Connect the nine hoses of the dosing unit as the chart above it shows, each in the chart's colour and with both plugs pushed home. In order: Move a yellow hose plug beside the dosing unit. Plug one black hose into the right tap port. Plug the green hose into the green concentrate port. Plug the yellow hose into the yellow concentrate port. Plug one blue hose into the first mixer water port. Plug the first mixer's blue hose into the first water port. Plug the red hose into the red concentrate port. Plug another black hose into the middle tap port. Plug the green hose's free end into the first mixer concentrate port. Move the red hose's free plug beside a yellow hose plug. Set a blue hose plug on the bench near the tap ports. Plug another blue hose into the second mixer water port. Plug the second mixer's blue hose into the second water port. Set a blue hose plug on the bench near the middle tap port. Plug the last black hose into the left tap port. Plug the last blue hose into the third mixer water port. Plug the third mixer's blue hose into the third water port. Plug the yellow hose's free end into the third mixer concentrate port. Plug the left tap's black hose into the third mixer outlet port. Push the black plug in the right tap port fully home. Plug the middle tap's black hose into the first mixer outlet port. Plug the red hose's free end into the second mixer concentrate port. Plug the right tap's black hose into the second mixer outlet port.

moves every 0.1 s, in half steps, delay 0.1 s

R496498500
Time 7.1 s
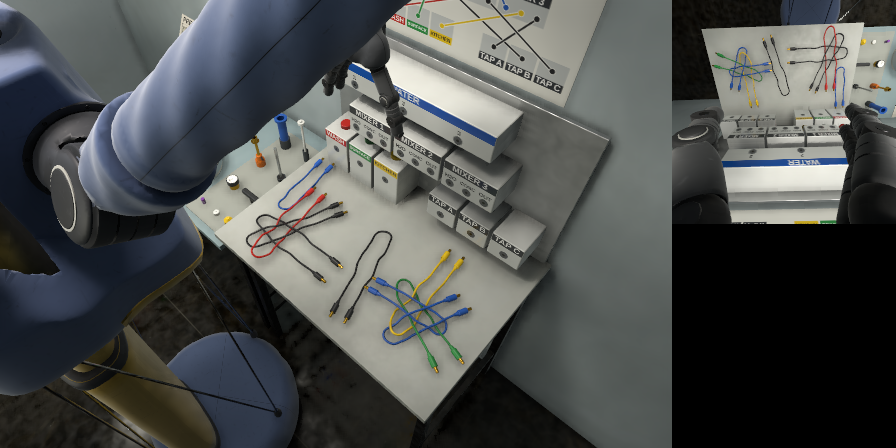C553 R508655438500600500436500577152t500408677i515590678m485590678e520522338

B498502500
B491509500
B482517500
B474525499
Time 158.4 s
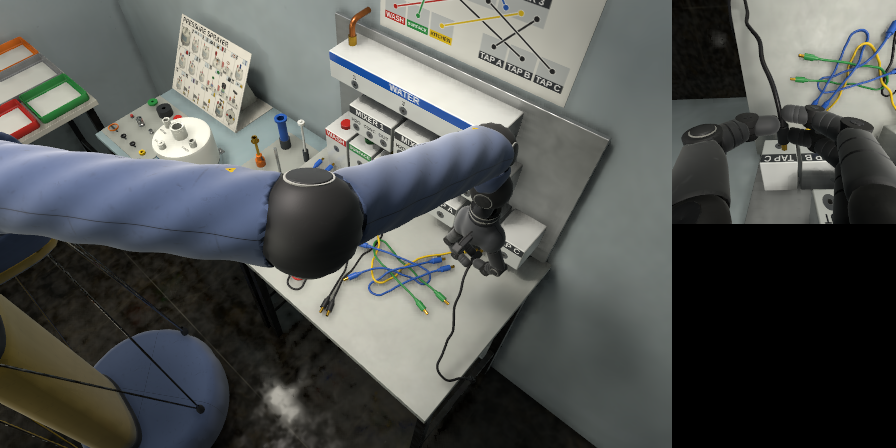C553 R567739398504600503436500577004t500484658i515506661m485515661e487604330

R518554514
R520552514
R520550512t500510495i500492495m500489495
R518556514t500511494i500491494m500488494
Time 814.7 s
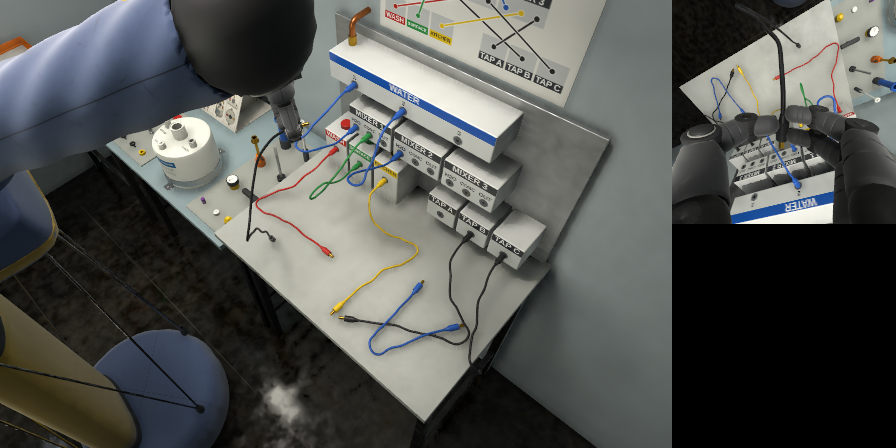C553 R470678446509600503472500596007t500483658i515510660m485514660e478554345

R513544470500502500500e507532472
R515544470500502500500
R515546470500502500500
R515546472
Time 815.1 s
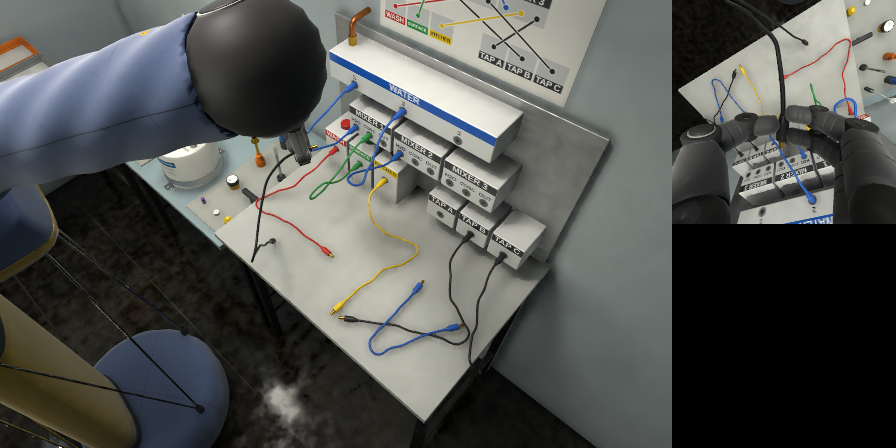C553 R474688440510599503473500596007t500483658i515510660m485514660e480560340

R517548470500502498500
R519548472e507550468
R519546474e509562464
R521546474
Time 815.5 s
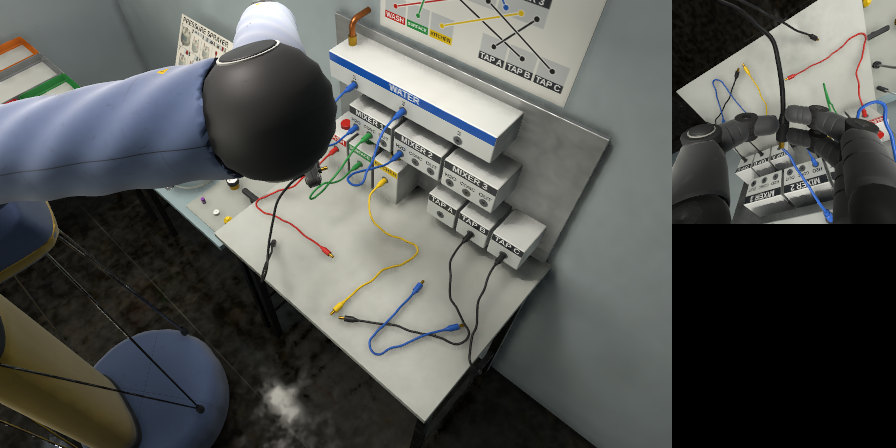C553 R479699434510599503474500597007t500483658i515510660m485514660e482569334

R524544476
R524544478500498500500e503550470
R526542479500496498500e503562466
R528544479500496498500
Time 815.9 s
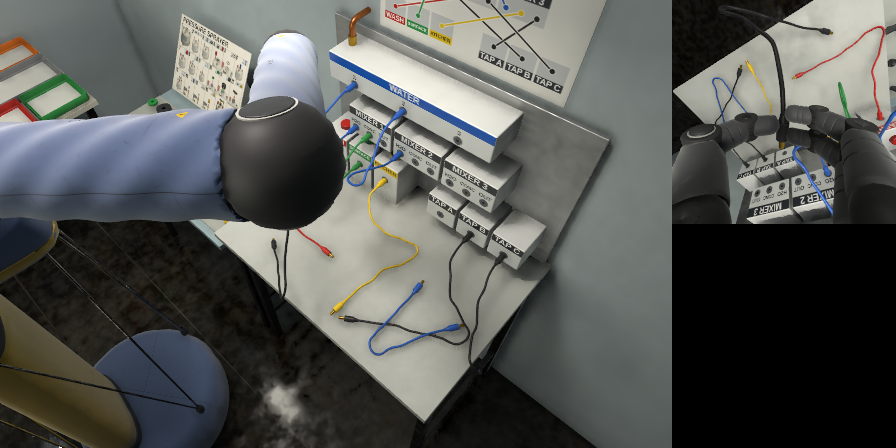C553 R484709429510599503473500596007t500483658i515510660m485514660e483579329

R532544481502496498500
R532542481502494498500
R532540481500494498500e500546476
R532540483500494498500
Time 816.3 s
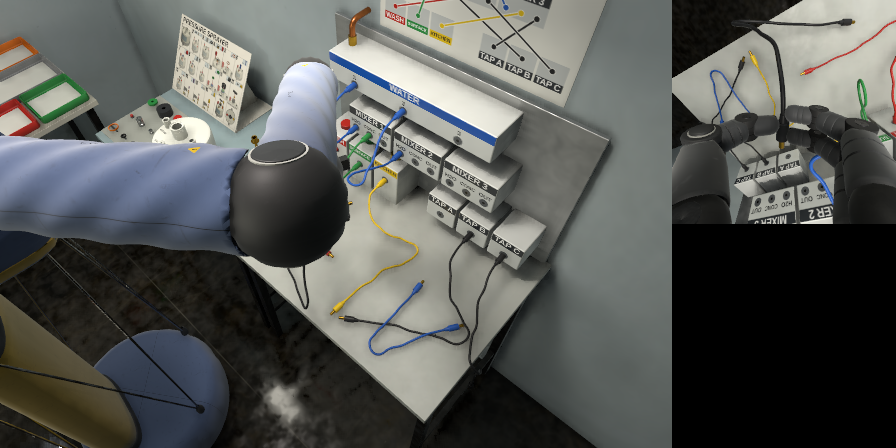C553 R492719424510599504470500595007t500483658i515510660m485514660e483588324

R534542481
R536540483502494498500
R534542483502494498500
R534542487500494498500
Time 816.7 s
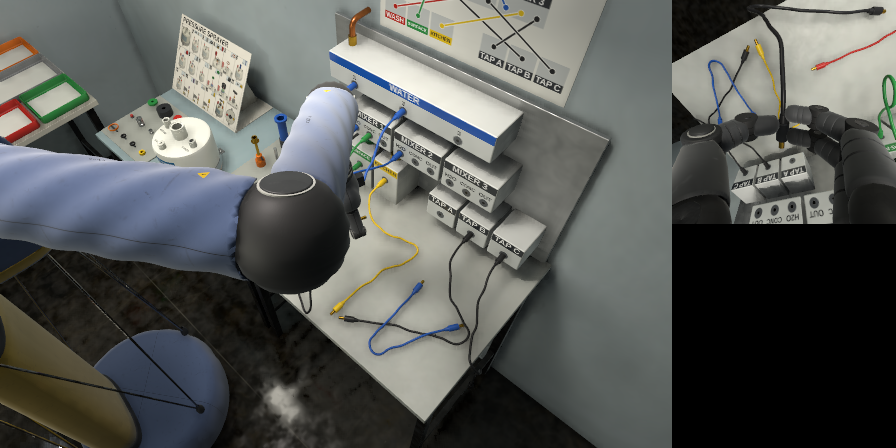C553 R500729421511599504466500594007t500483658i515510660m485514660e483595321

R534544491500492498500e502534498
R534544497502492498500e502548498
R534544499502492498500
R534540503502490498500
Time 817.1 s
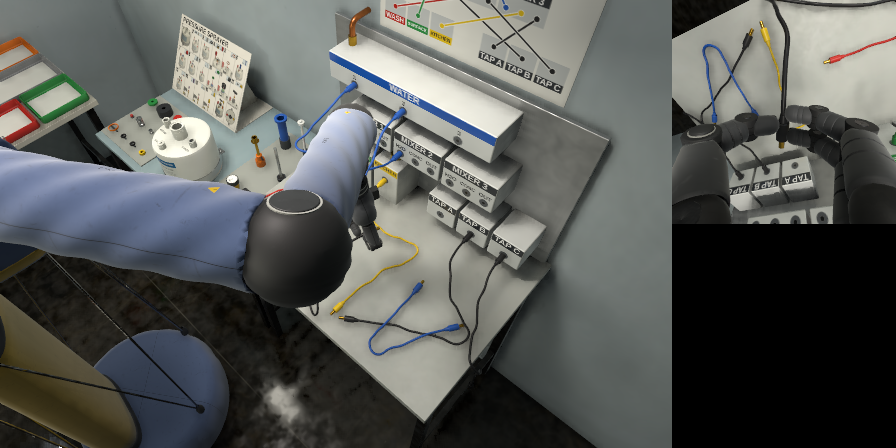C553 R508739419511599505461500592007t500483658i515510660m485514660e484602321

R536536509502488498500
R536538513500488498500
R536538519500488496500
R538536523502488496500
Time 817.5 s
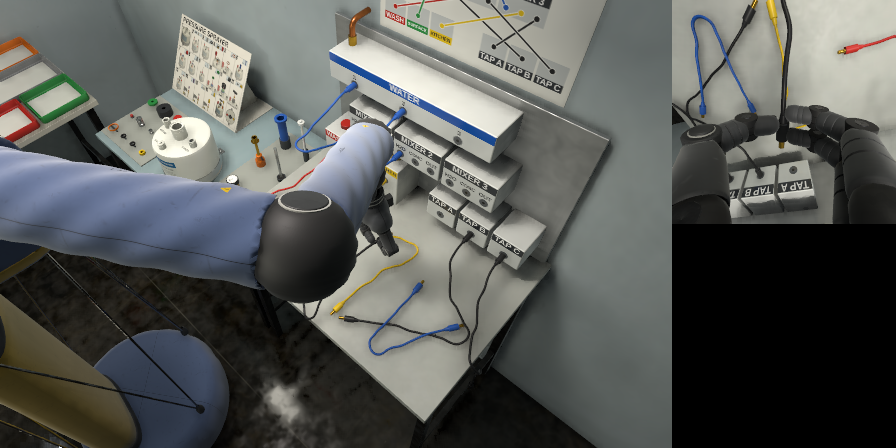C553 R516748422511599506453500588007t500483658i515510660m485514660e485607325

R538534521502488498500
R536532521502488498500
R534534523502486498500
R537532527502486496500
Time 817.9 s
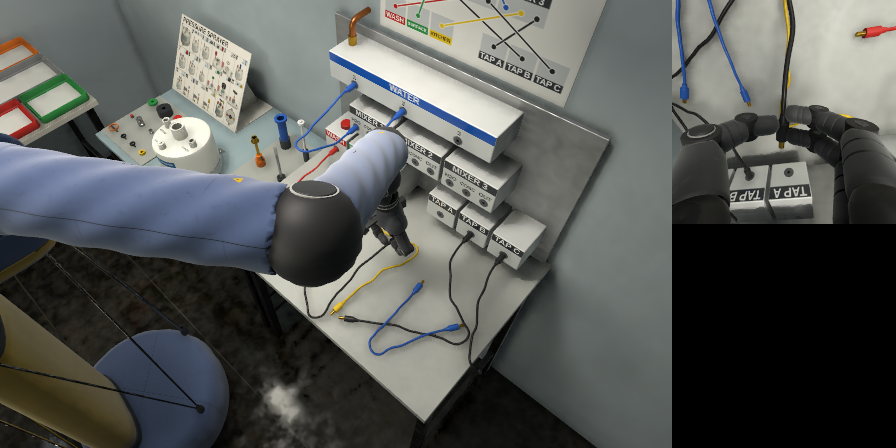C553 R525757426511599508445500584007t500483658i515510660m485514660e487611332

R539530527502488496500e509518548
R539528529502488498500
R541524529502488498500
R541522529502488498500
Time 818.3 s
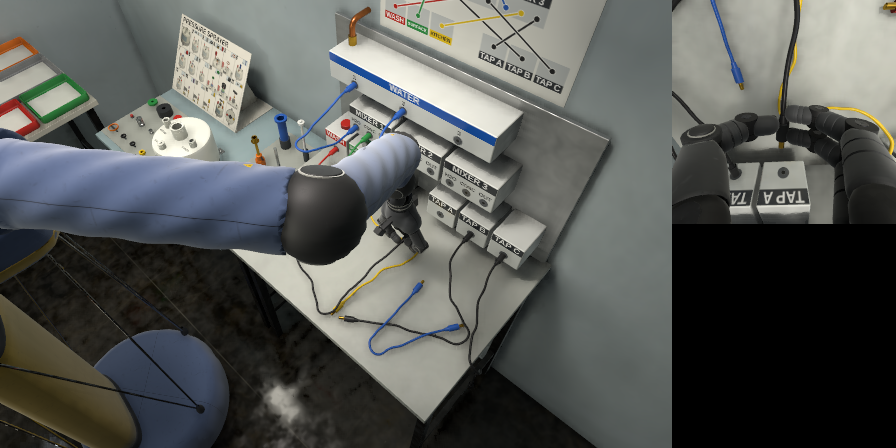C553 R534764433511599510437499578007t500483658i515510660m485514660e488615341

R541520531502488496500
R539516535500488498500
R537512531500492498500
R531508529500494498500
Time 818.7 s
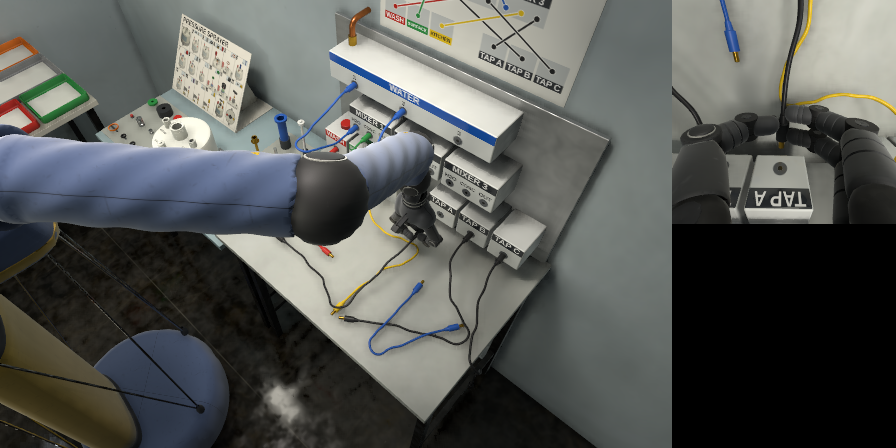C553 R543769440511599511431499572007t500483658i515510660m485514660e489619351

R525504526e501512546
R520498524
R514494518
R508496510
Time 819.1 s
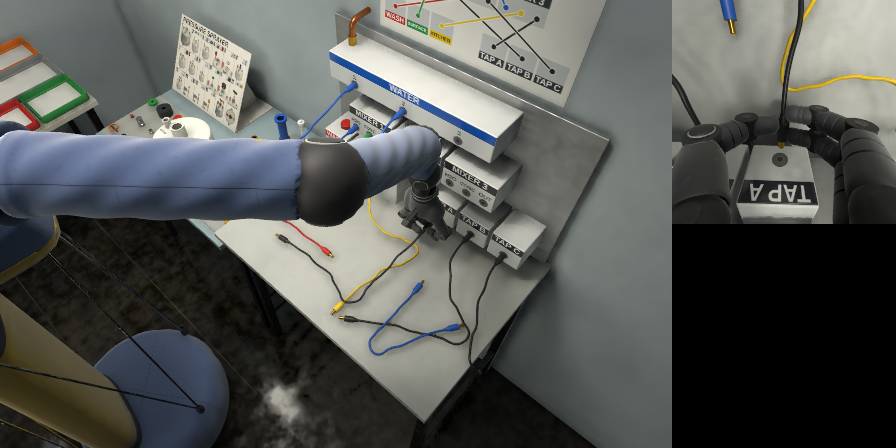C553 R549770445511599511429500571007t500483658i515510660m485514660e490621360

R504496506
hold
hold
hold
hold
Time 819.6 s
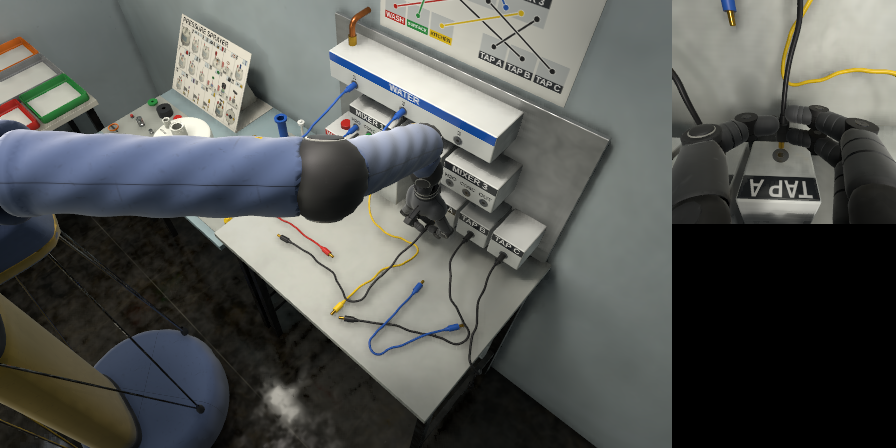C553 R550770446511599511429500571007t500483658i515510660m485514660e490621362

hold
hold
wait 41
R500496502
R502496504
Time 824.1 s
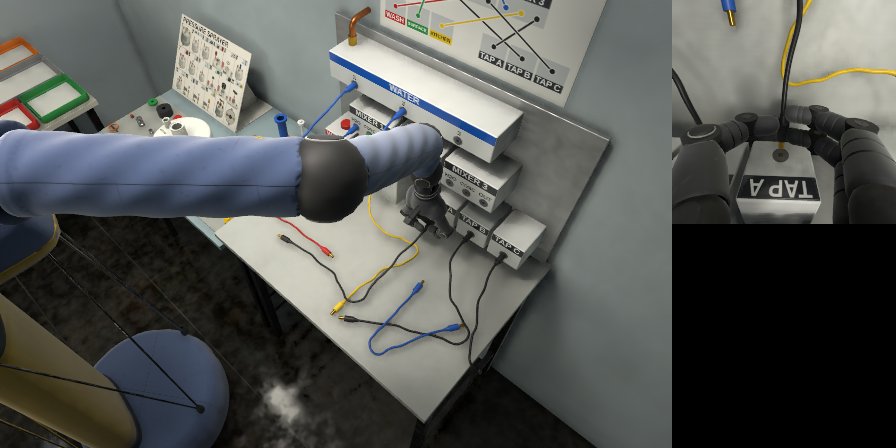C553 R550770446511599511430500571007t500483658i515510660m485514660e490621362

R504496508498498500500
R506496508498498502500
R506496508498500502500
R504496504
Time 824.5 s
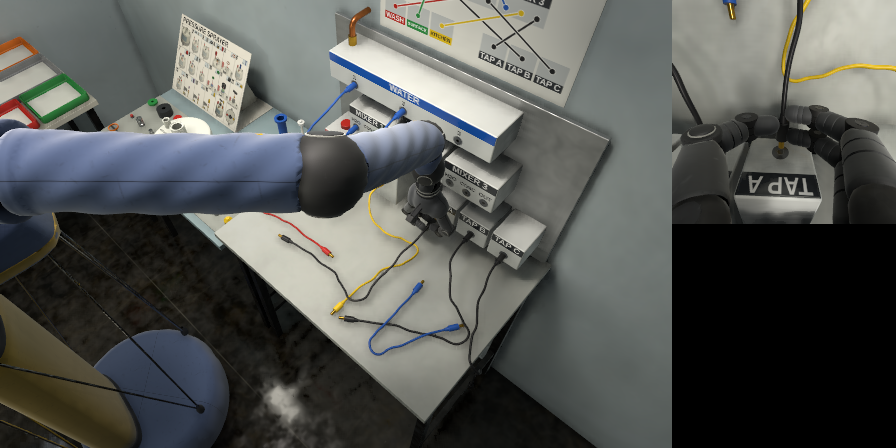C553 R551770447510599511429500570007t500483658i515510660m485514660e490621364

R500496504
hold
hold
hold
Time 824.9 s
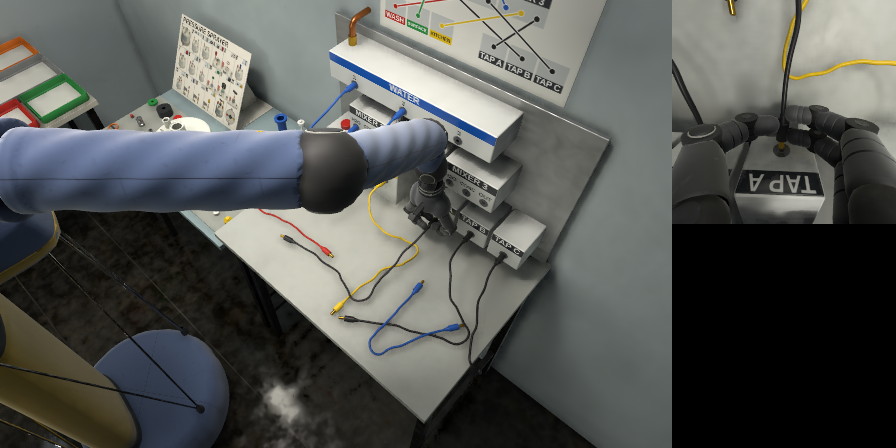C553 R552770448510599510429500571007t500483658i515510660m485514660e490622366

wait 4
R498496502
hold
R500496504
R502498504
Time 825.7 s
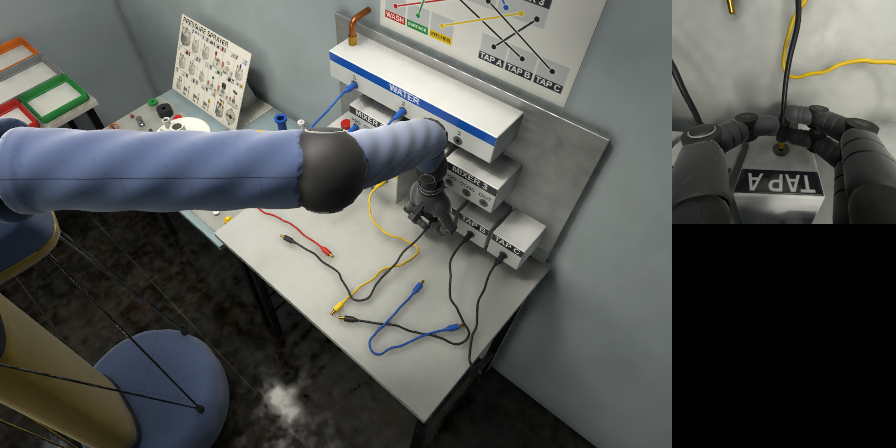C553 R552770448510599510429500571007t500483658i515510660m485514660e490622366

R502498504
R502496504
R502494504
R502494506
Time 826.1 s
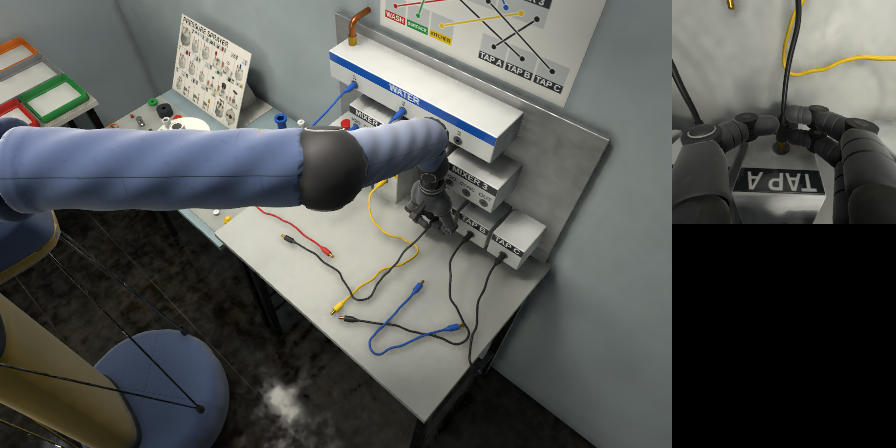C553 R553770449510599510429500571007t500483658i515510660m485514660e489622368

hold
R500494506
R502492506
R504492508
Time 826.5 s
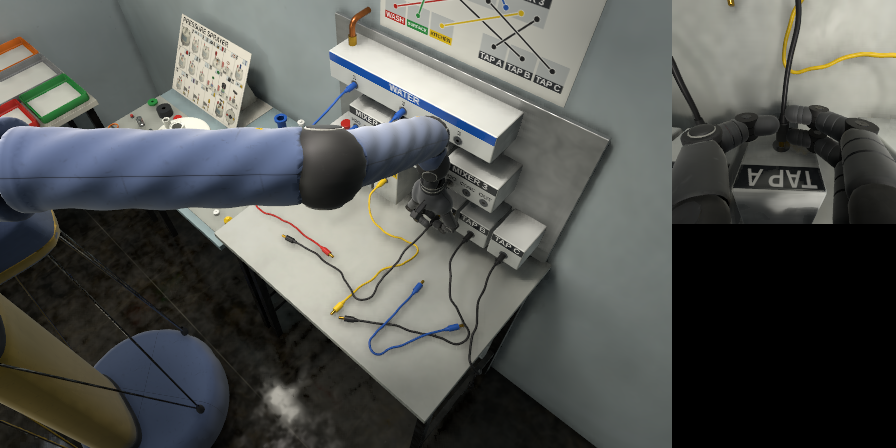C553 R554770450510599510429500571007t500483658i515510660m485514660e489623369

R504492508
R502492506
Rt500506497i500495497m500495497
R496496500t500504499i500497499m500497499
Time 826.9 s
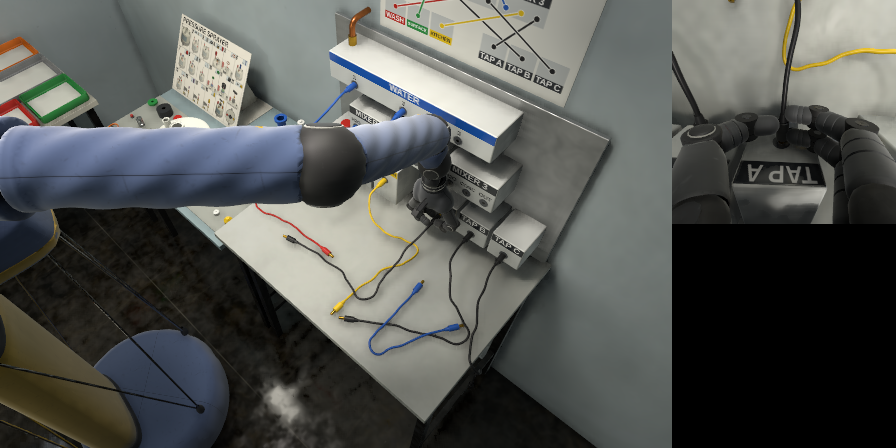C553 R555770450510599510429500571007t500483658i515510660m485514660e489623370

R496498500
hold
hold
hold
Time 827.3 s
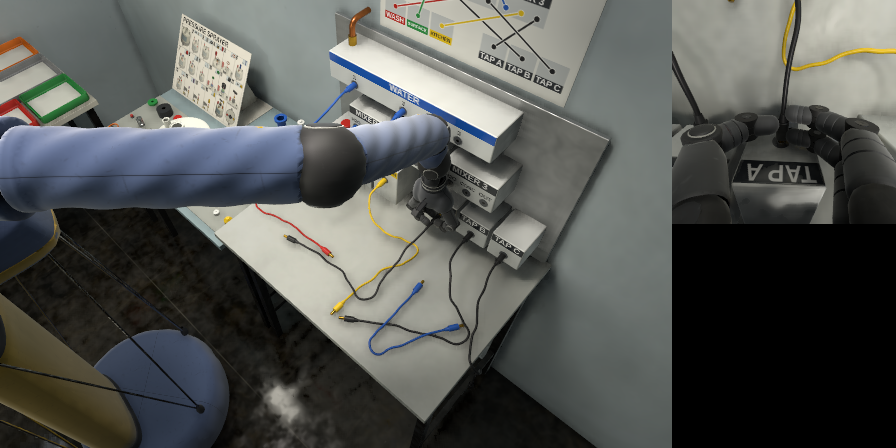C553 R555769450510599510429500571007t500483659i515511661m485514660e489622369

hold
Rt500504498m500498499
Rt500501499i500501499m500501500
Rt500498499i500506499m500504500
R496498500t500497500i500509499m500506500
Rt500497500i500508500
Rt500497500
Rt500498500i500502500
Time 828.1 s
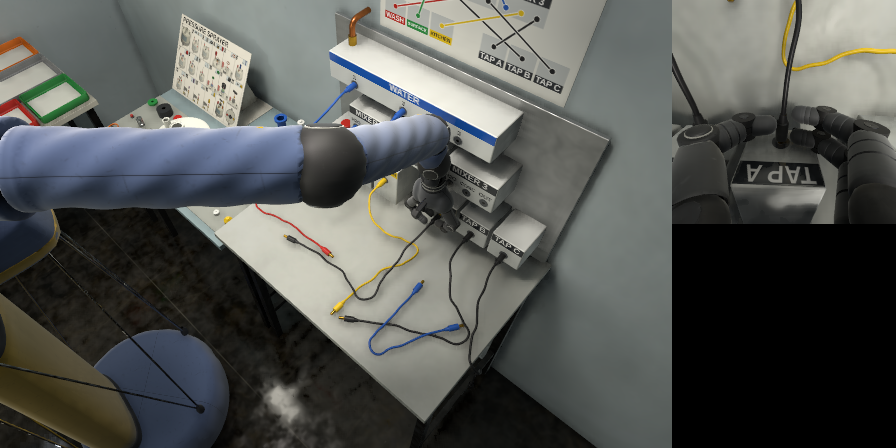C553 R554770451510599510429500571017t500480658i515519660m485519660e489623369

Rt500499500
hold
Rt500501500
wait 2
R496496498
R496498498
R496500496502502498500
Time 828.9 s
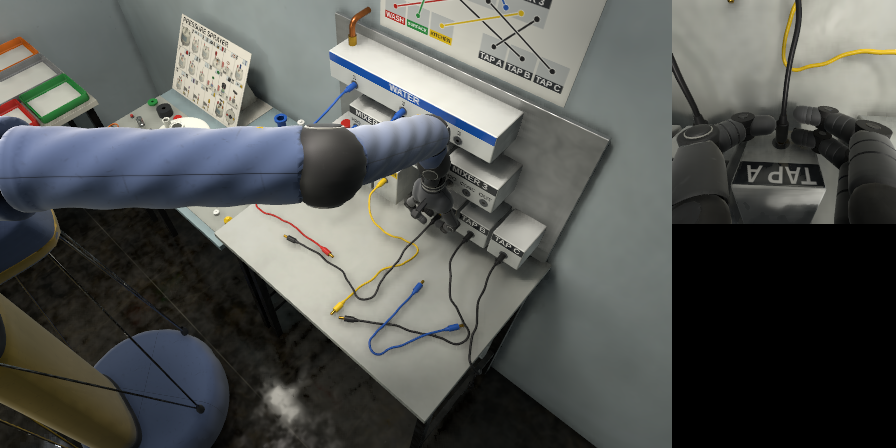C553 R554770450510599510429500571018t500479658i515520660m485520660e489623369

R496502496502504498500
R496502496502504498500
R496502498
R494502498502502498500
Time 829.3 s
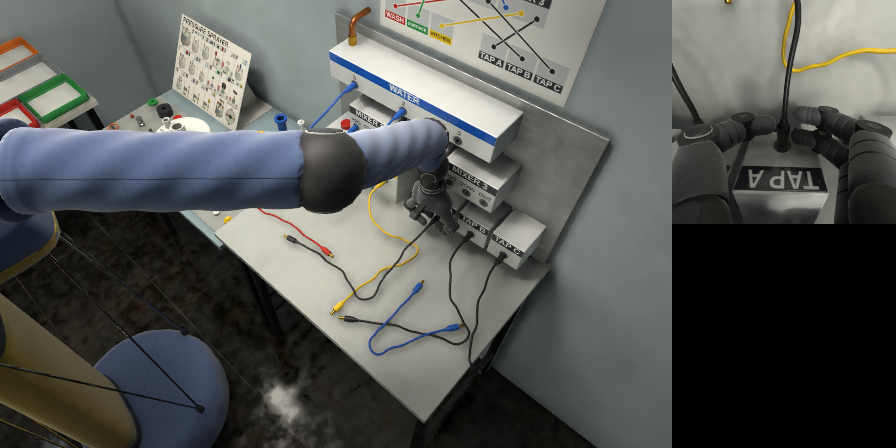C553 R554771450512599511431500572018t500479658i515520660m485520660e489623367

hold
hold
hold
R498496502t500502500i500498500m500497500
R500496502t500505500i500495500m500495500
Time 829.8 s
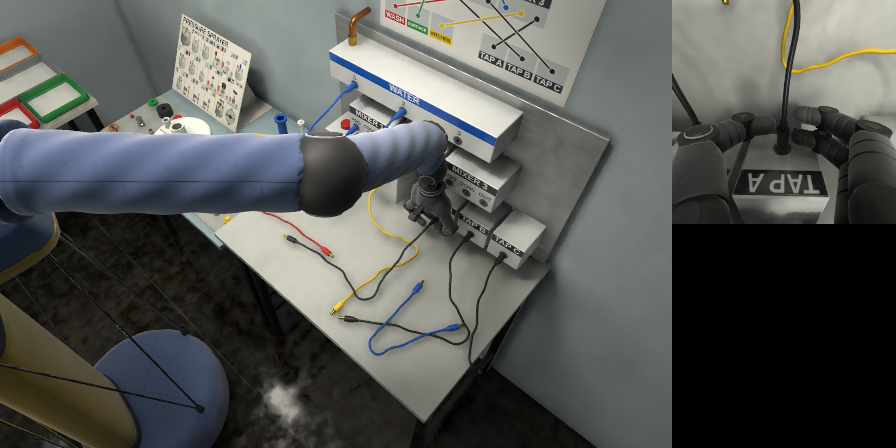C553 R554771450512599512431500573018t500479658i515520660m485520660e489624366

Rm500495500
Rt500499500i500495500m500498500
Ri500495500m500500499
Ri500495500m500500499
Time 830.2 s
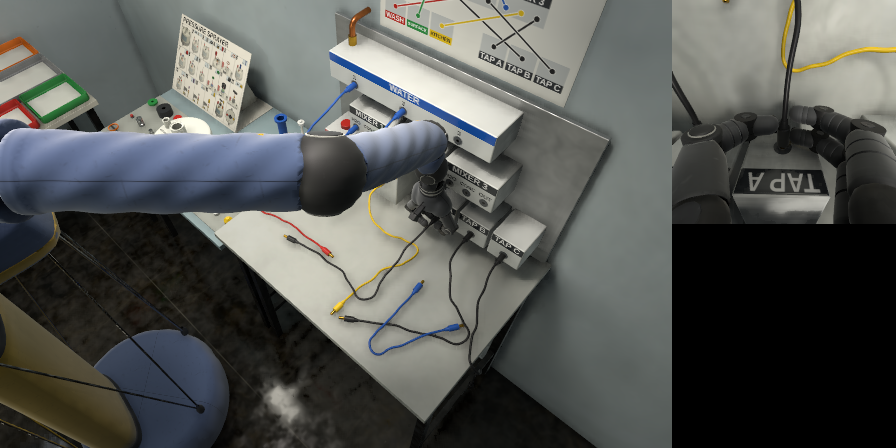C553 R554771450512599512431500573012t500481659i515515660m485517661e489624366

Ri500495500
R498496500i500495500
Ri500495500
Ri500495500
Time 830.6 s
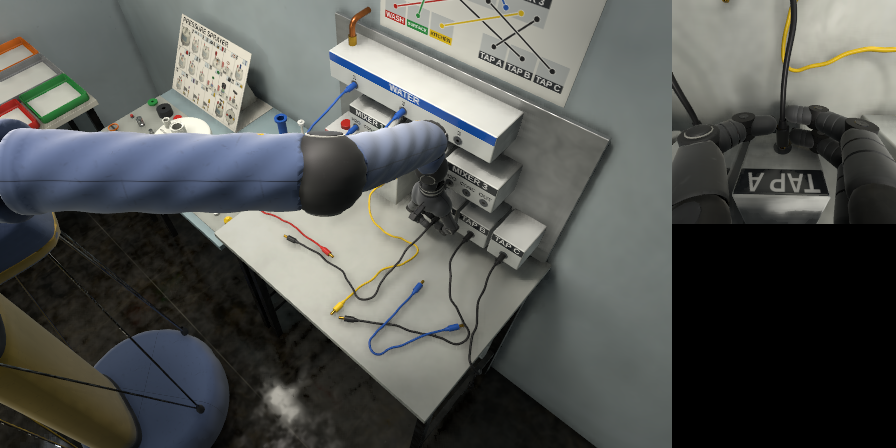C553 R554771450512599512431500573011t500480658i515509660m485517660e489624367

Ri500495500
Rt500504499i500498499m500498499
Rt500507497i500496497m500496498
Rt500510496i500494496m500493498
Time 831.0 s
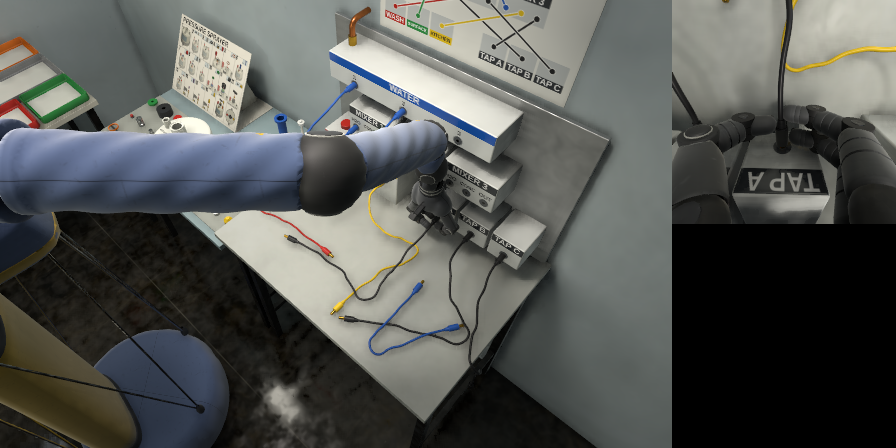C553 R554771450512599512431500573010t500480659i515508661m485517660e489624367

Rt500510495i500492495m500493497
Rt500511495m500492497
Rt500509495i500493496m500494497
Rt500509495i500492496m500493497
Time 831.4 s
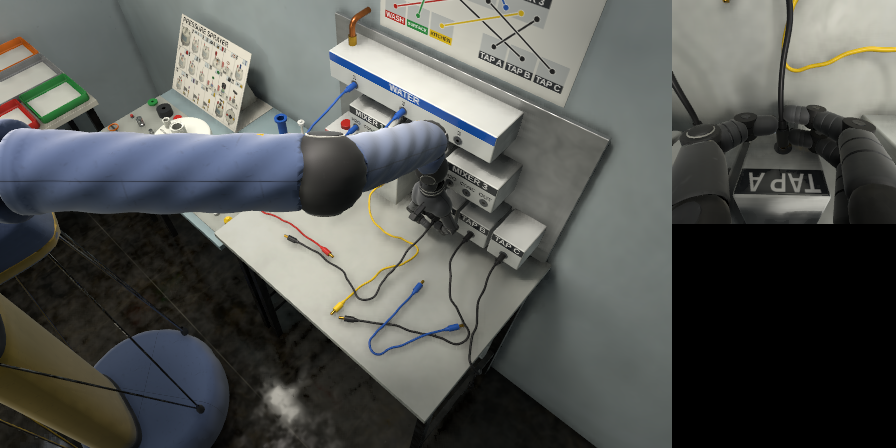C553 R554771450512599512431500573007t500482658i515507660m485515659e489624366

R498496502
R500496504t500510495
R504496508t500511494i500491495m500492496
R506496510t500512494i500490495m500491496
hold
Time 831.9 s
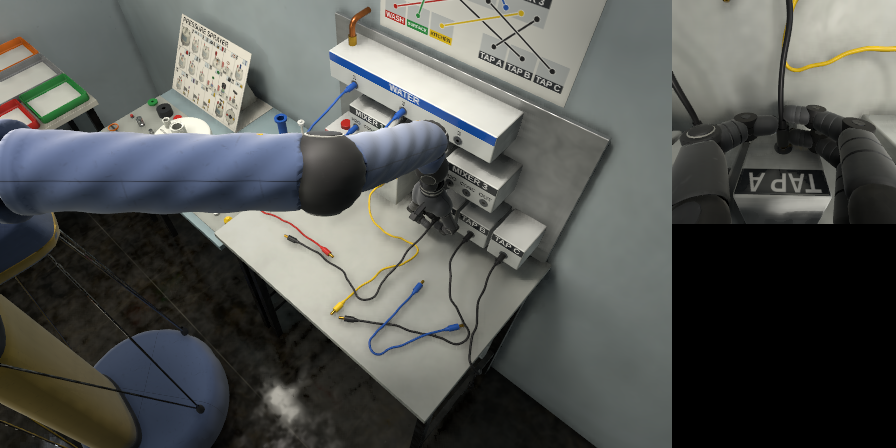C553 R555771450512599512431500573007t500482658i515507660m485515659e489624367

R506494510
R506496510
R506494512
R508494512
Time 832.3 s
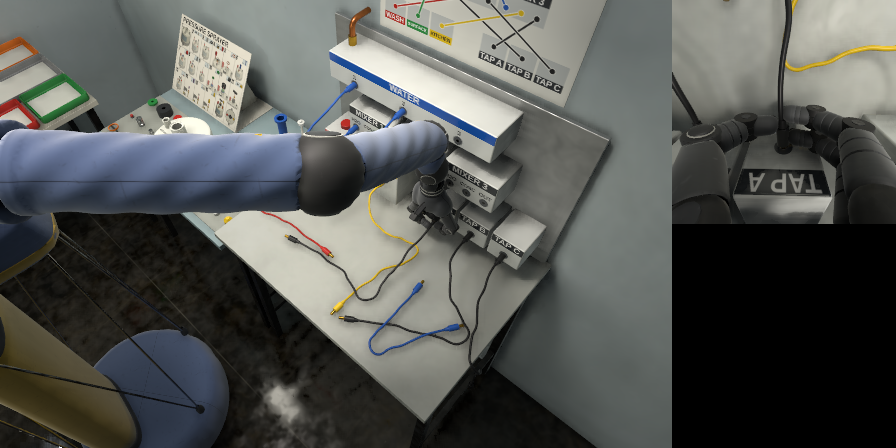C553 R555772450512599512431500573006t500482658i515507660m485515659e489625367

hold
hold
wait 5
R508494512
hold
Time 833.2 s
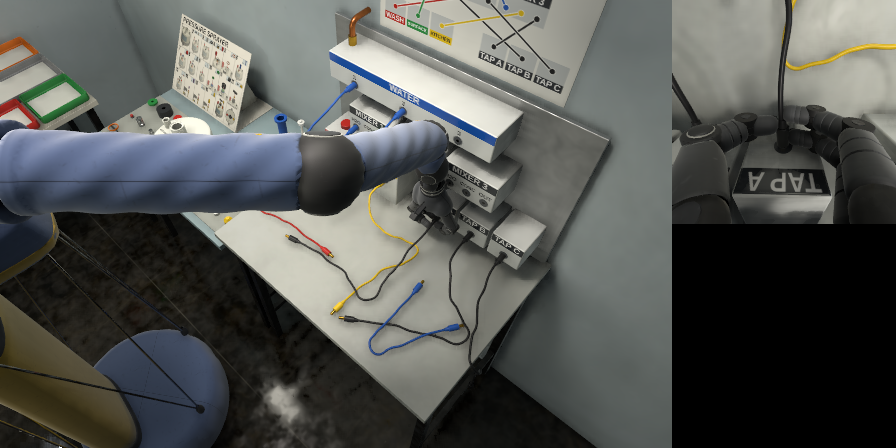C553 R555772450512599512431500573006t500482658i515507660m485515659e489625368

R506494512
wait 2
R506494510
R504494510500502500500
R504494510500504500500
R504494508498506500500
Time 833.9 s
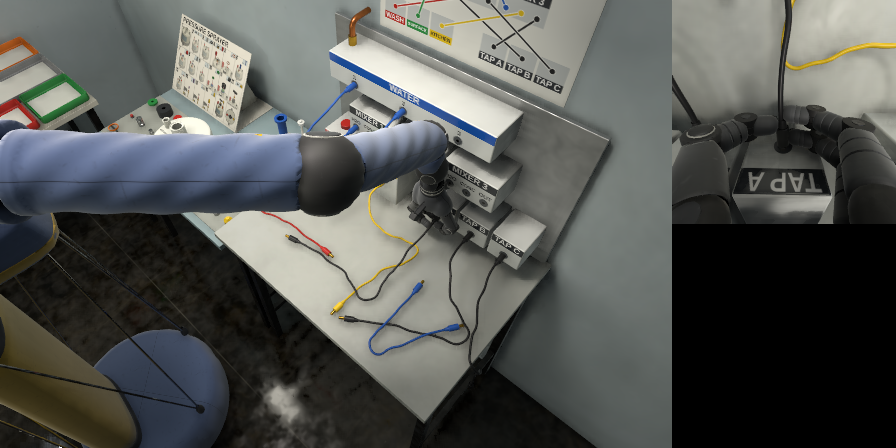C553 R555772450513598512432500574006t500482658i515507660m485515659e489625368

hold
R502494510500504500500
R502494510500506500500
hold
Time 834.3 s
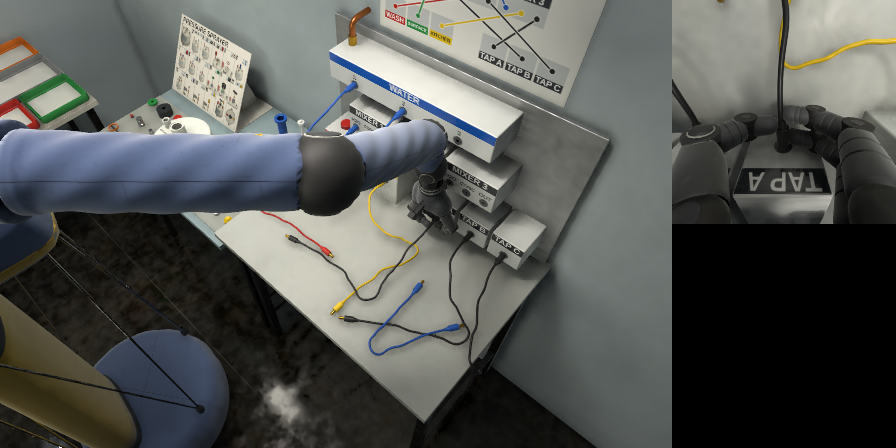C553 R555772450513598511435500576006t500482658i515507660m485515659e489625368

R504494508500502502500
hold
R504494508500502500500
hold
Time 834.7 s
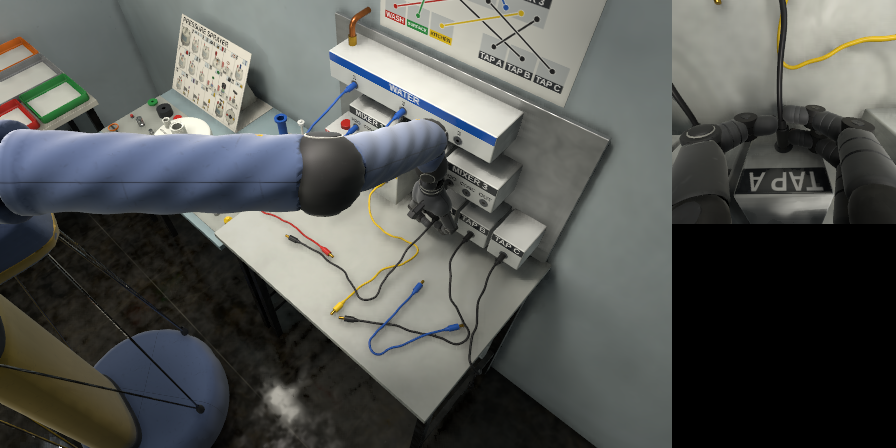C553 R555771451513599511436500577006t500482658i515506659m485515659e489625368

hold
hold
hold
hold
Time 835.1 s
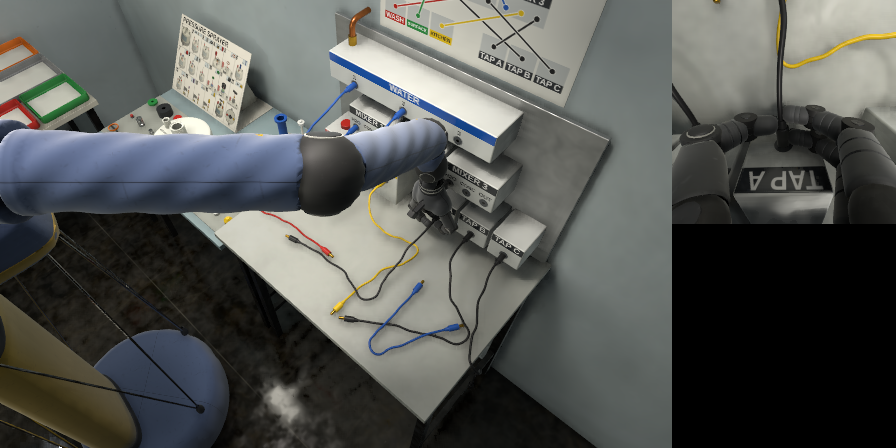C553 R555771451513599511437500577006t500482658i515506659m485515659e489625368

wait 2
R504496508
hold
R506496510
hold
R506494510
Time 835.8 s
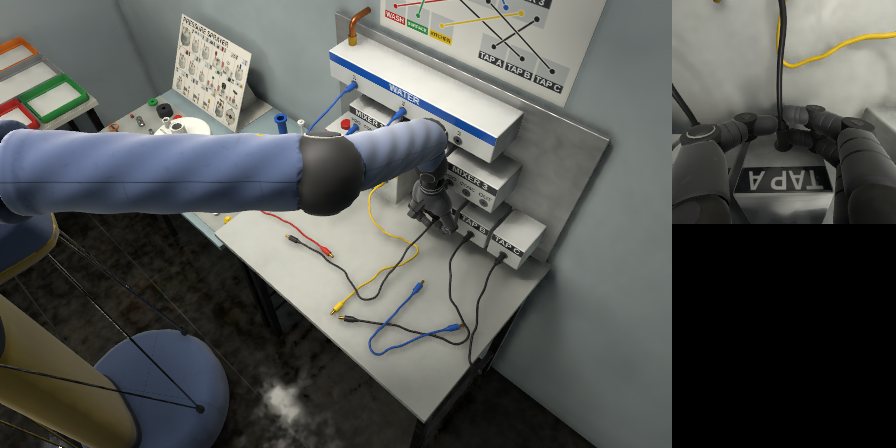C553 R555772451513599511437500577006t500482658i515506659m485515659e489625368

R508496510
hold
hold
hold
